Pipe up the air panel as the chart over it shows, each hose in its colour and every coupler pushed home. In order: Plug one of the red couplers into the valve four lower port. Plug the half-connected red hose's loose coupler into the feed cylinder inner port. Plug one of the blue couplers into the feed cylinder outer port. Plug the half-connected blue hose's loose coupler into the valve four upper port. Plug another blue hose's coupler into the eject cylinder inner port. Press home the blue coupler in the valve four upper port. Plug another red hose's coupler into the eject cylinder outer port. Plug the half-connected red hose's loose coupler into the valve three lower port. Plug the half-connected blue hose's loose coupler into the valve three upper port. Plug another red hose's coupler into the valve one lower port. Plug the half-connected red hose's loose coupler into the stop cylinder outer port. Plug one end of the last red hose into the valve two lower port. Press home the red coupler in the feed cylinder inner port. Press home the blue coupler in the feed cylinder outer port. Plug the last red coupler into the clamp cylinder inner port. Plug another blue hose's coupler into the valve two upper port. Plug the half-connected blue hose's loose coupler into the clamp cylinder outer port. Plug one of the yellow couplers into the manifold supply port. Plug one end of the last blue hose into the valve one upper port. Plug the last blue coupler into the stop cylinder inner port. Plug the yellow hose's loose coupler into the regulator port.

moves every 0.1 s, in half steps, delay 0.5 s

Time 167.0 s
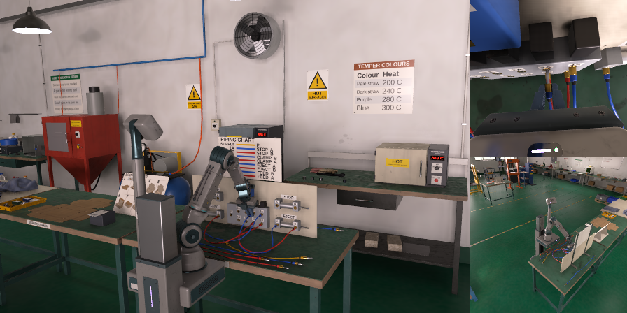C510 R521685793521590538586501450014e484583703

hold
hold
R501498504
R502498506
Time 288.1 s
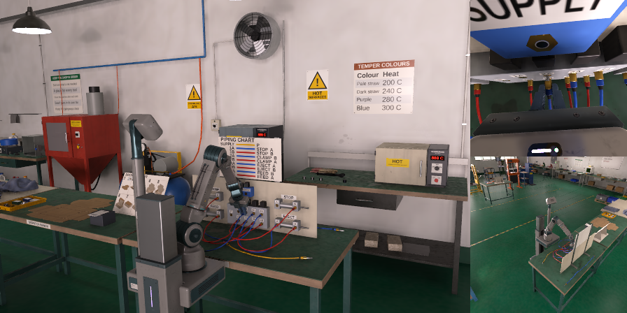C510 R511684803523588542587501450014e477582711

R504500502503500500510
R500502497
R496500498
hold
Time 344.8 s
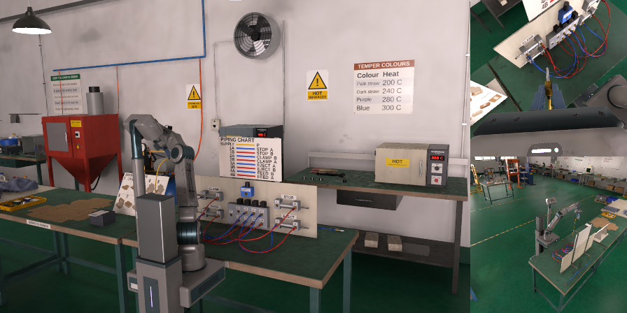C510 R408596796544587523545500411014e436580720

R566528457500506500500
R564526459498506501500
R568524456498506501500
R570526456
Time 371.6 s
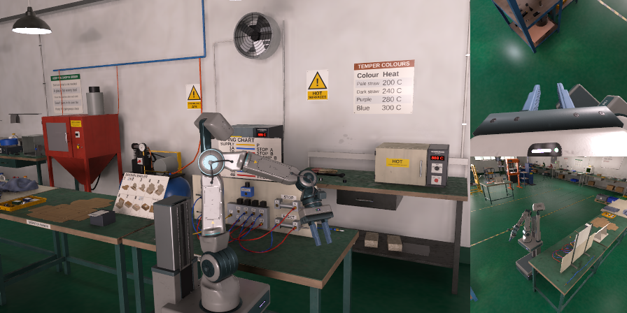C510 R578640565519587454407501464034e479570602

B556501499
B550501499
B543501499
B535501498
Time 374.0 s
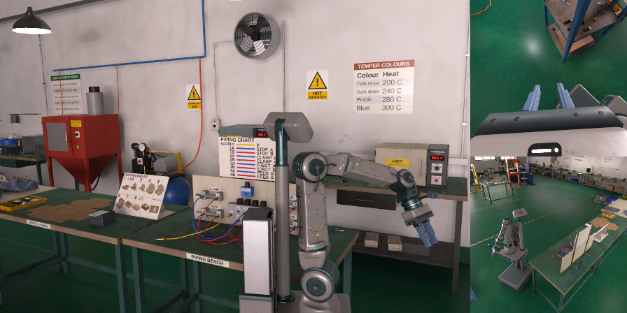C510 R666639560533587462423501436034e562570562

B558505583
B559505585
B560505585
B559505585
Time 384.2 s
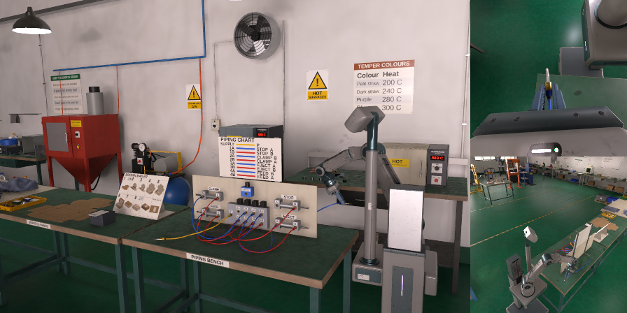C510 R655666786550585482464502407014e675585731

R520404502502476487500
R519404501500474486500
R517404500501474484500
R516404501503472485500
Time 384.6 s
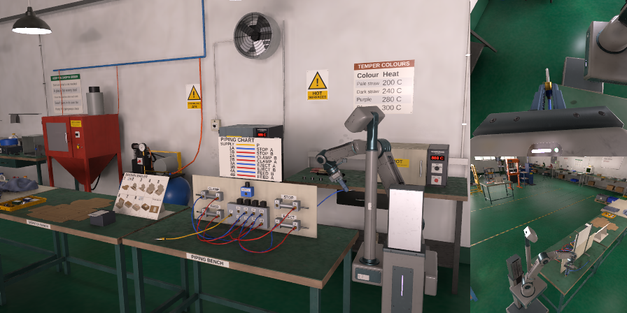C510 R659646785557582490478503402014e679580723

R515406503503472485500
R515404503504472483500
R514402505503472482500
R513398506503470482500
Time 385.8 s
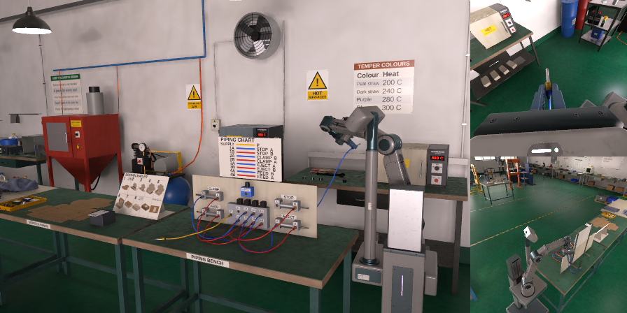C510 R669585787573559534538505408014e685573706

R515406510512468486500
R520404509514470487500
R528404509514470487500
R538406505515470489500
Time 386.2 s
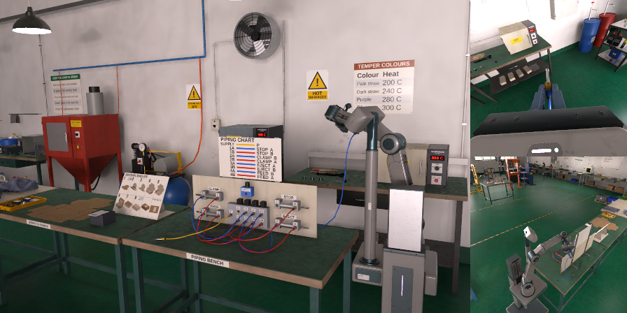C510 R672564789569549553559504419014e688572701

R546410498515470489500
R558420494515474489500
R568430494512478489500
R577444488510484492500
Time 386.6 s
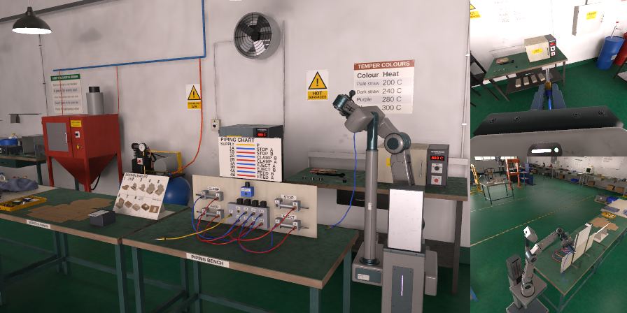C510 R676544791559538571576504435014e691571696

R582456479508490496500
R584470471505496496500
R583482468502502497500
R586494467501506498500
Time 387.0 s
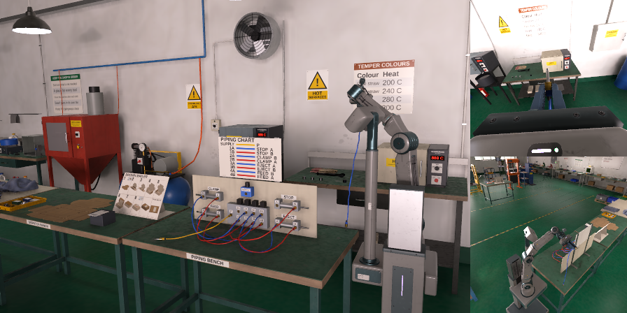C510 R685525791546525585588503452014e697569689

R591502463500508500500
R593500460500508500500
R593496457500510500500
R590498458500512500500e521506470
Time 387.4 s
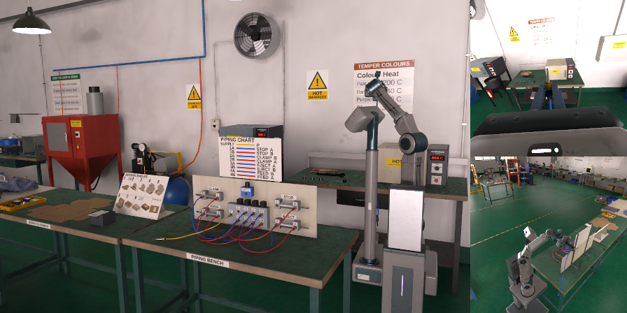C510 R702516787540518590591501460014e702569680

R590502455499512502500
R590502451499512502500
R589500450500514500500
R585500447500514500500
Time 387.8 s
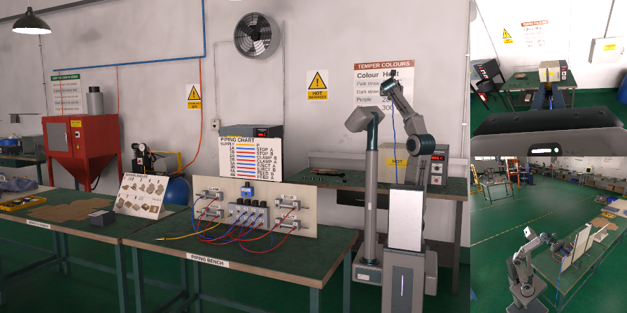C510 R720515779544517588590501455014e706570671

R585502447500514500500
R584504446500514500500e516508477
R583504448500514500500
R584504449500514500500
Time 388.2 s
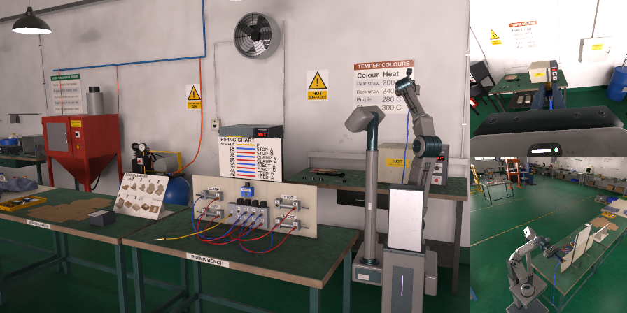C510 R739515770551518584586501448014e710572664

R587502448500516500500
R585504447500516500500
R578504447500514500500e514506487
R550504464500510500500
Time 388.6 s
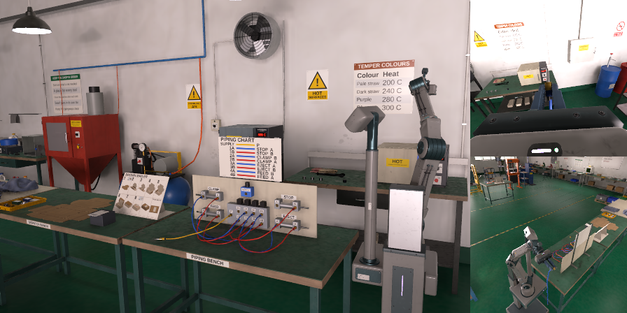C510 R757516759559517579580501440014e712573659

hold
hold
hold
hold
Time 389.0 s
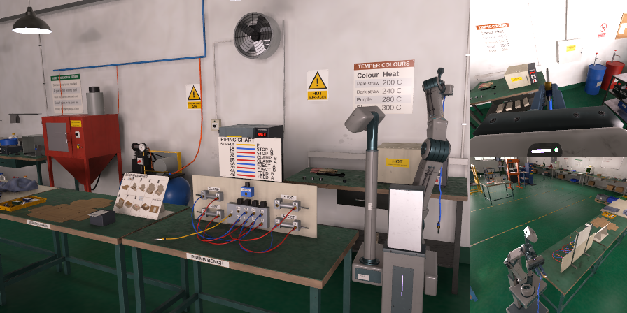C510 R775516748567518572573501432014e714575656

R525500485500504500500
R545500473500506500500
R544502472500506500500
R525502481500504500500
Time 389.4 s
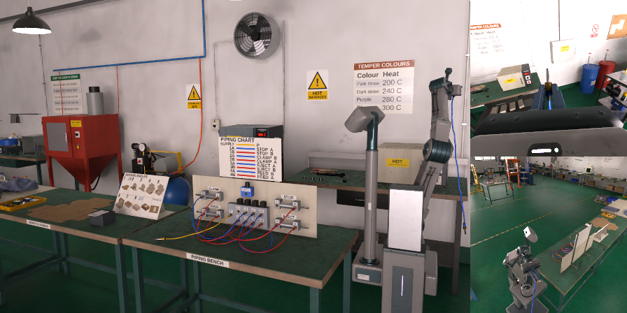C510 R781517744570517569570501429014e716575655

R507500493500504500500
hold
hold
hold
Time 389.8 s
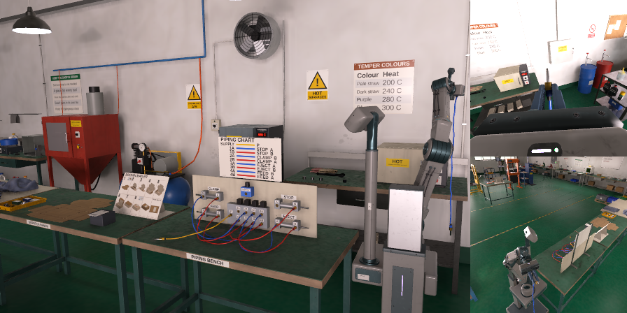C510 R786517741572518568569501427014e716575655

hold
hold
R499500502
hold
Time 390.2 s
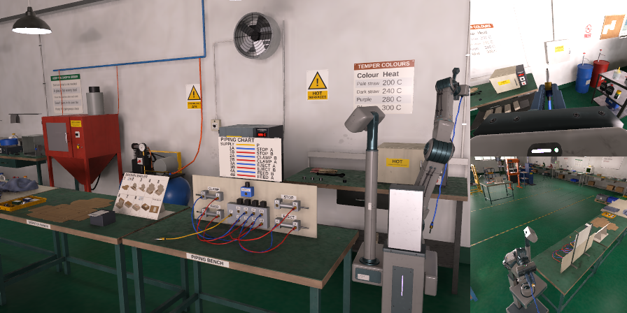C510 R789517739573518566567501426014e717575655

hold
hold
hold
hold
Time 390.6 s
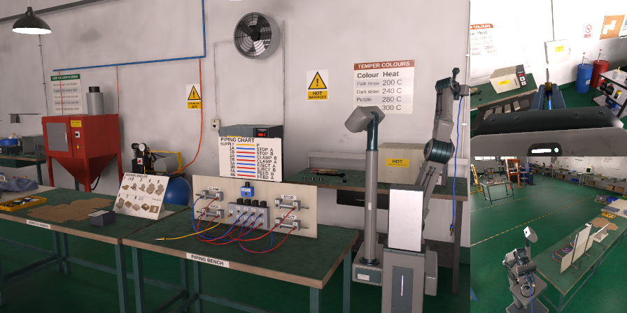C510 R789517739573518566567501426014e717575655

hold
hold
B499500500
B493500500
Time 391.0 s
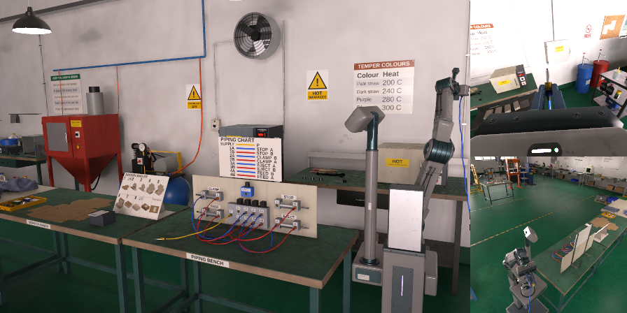C510 R789517739573518566567501426014e717575655

B484500500
B473500500
B463500500
B454500500
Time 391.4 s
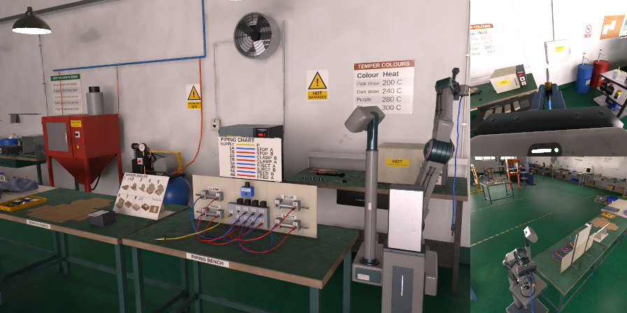C510 R789517739573518566567501426014e717575655

B446500500
B440500500
B434500501
B431500501
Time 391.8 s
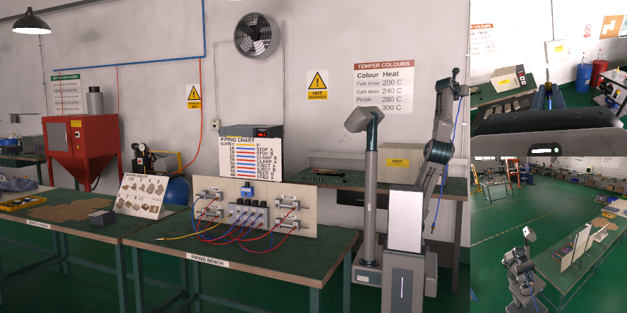C510 R786517734573518566567501426014e714575649

B429500501
B429500501
B430500501
B434500501
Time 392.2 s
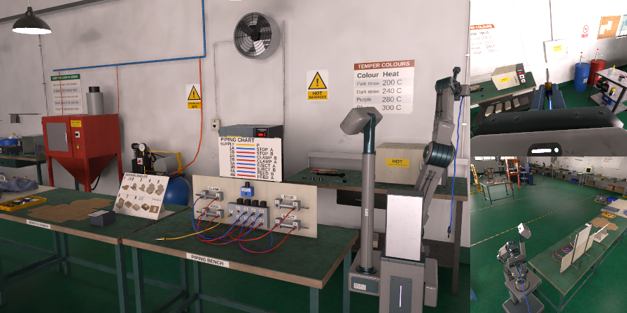C510 R776517715573518566567501426014e704575630

B439500500
B444500500
B451500500
B460500500
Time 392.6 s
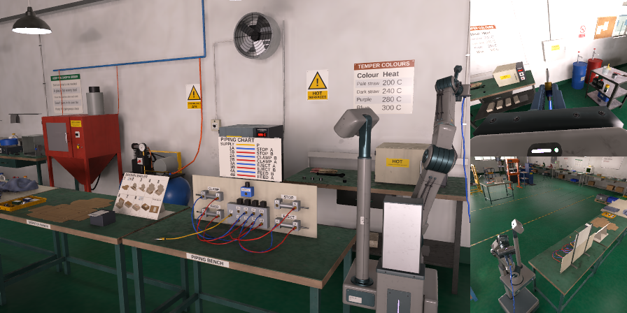C510 R763517689573518566567501426014e691575604

B470500500
B481500500
B491500500
B496500498
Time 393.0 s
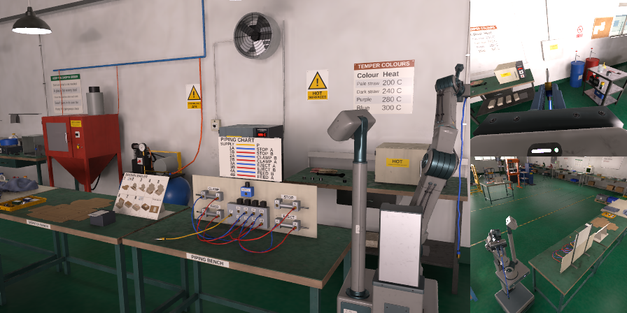C510 R751517666573518566567501426014e679575581

B495500492
B490500485
B485500476
B480501470
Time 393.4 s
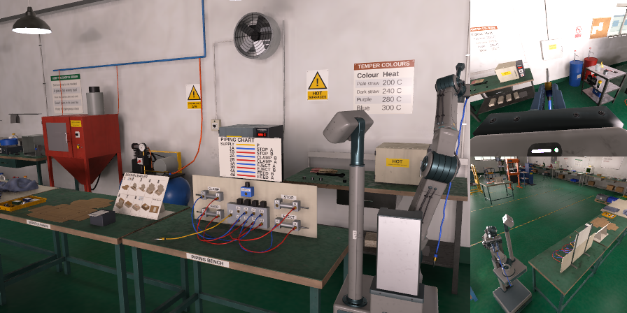C510 R744517653573518566567501426014e673575569

R499500497 B475501463
B470501458
B466501452
B463502445
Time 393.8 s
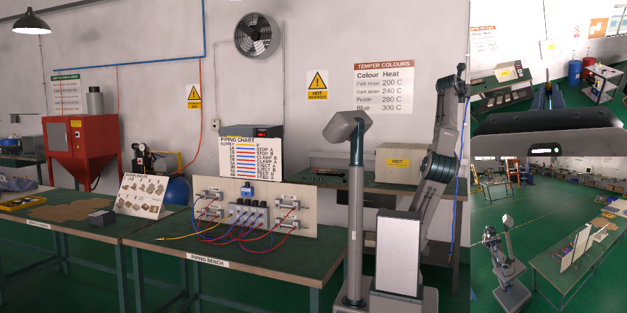C510 R745517650574518565566501425014e671575566

B459502439
R501500498 B455503435
B452503431
B450504426
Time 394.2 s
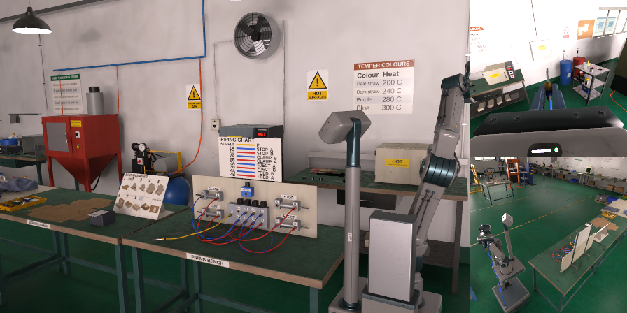C510 R746517631580518557558501418014e664575555

B447504424
B444504421
B442504419
R498498500 B441505415
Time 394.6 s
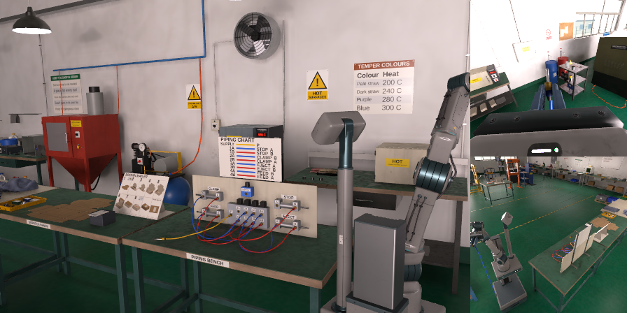C510 R744518600589518543543501410014e650576539

B440505412
B440505413
B440505413
B439506413
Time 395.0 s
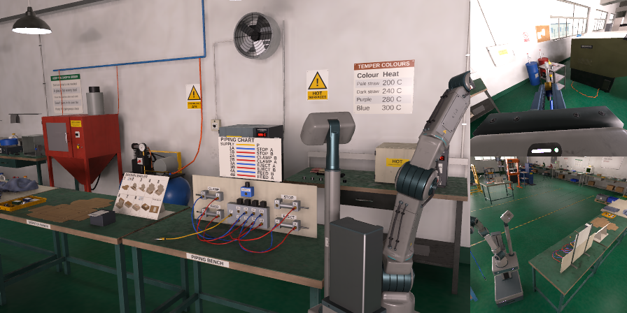C510 R733518560596518522522501402014e628576521

B439506413
B440505416
B442505419
B444505420
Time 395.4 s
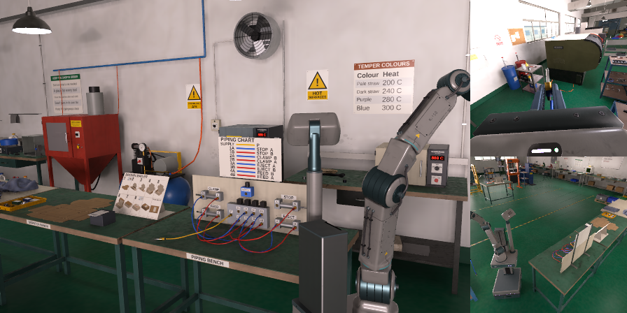C510 R710517519598518497497501400014e599576508

B446505422
B448505426
B451504431
B454504436
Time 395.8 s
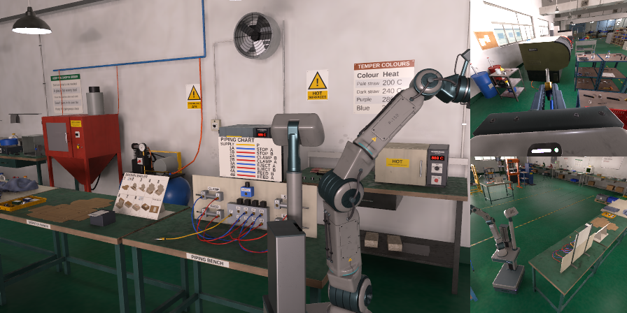C510 R676517484594518472472501404014e567576502

B457503441
B460503445
R501500501 B465503451
B469502457
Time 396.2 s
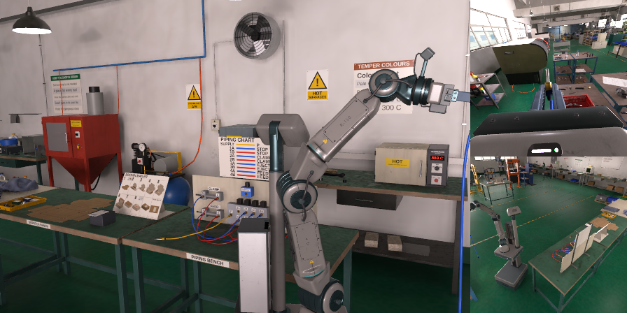C510 R640517462585518451450501413014e538576505

B473502465
B477502472
R502500501 B482501477
B487501485
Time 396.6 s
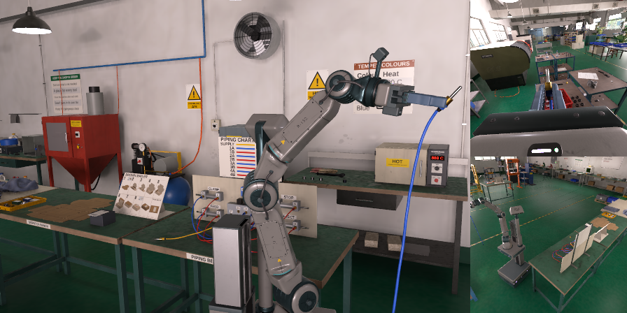C510 R608517450575518436435501424014e515576511

R504500501 B492501491
B497501495
B496501498
B491501498
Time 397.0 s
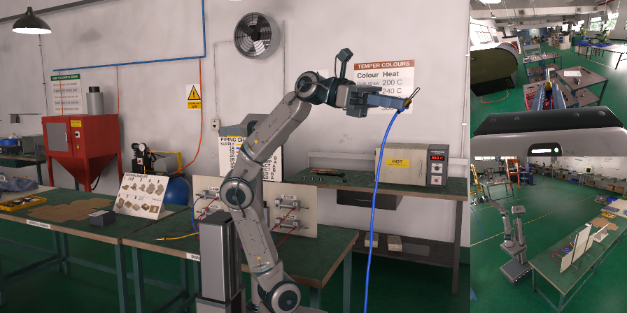C510 R586517446566518427426501433014e501576518

B482501499
B473501502
B465501506
B458500510
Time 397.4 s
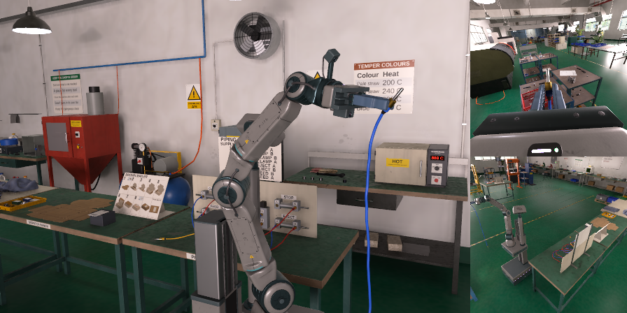C510 R580517446564518425424501435014e497575520

B451500511
B445499511
B440499510
B436498510
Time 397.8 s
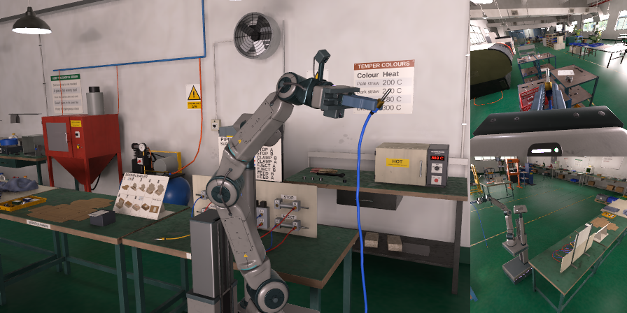C510 R572518448563518424423501437014e491575524

B432498508
B429498507
B427498504
B426498504
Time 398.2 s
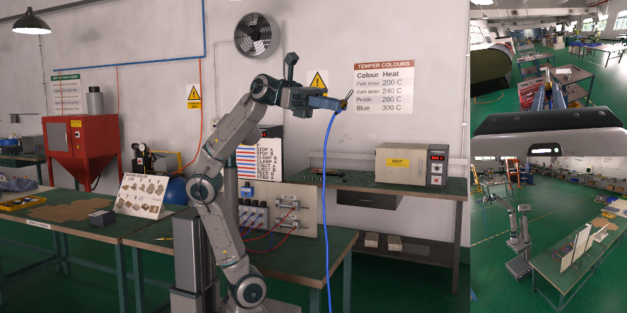C510 R555517458563518424423501436014e474575534

B425498502
B426498501
B428498500
B431498499
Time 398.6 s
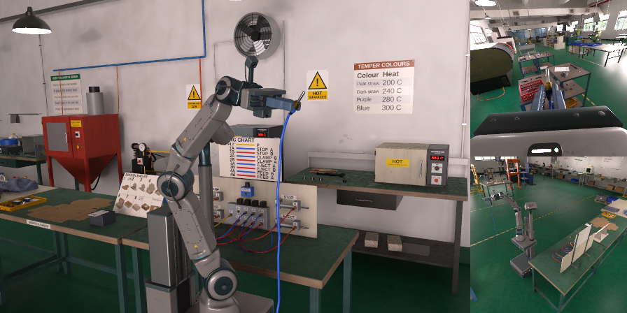C510 R532517472564518425424501435014e449575547

B435499497
B439499496
B445499497
B450499498
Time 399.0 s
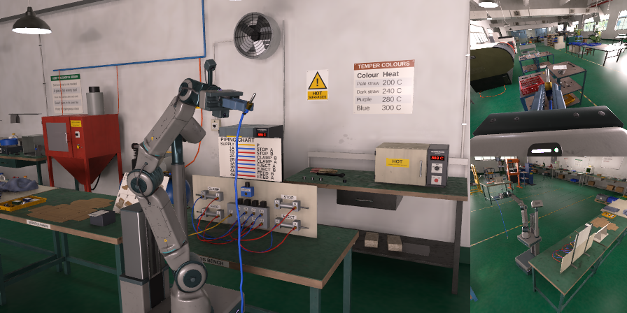C510 R505517488564518426424501435014e422575562

B457499498
B464499497
B472499498
B480499498
